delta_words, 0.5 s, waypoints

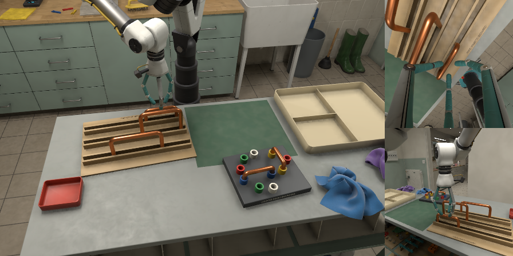R -119 715 895, 0 100 0, -23 0 97, 36, tips 0 -24 199, 21 12 199, -21 12 200. Base. Camera 814, 1 69 73, 100 -1 0

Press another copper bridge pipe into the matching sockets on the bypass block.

R right 2 down 21 away 1 tipaway 0 open 1t500500500i500500500m500500500 B500500500
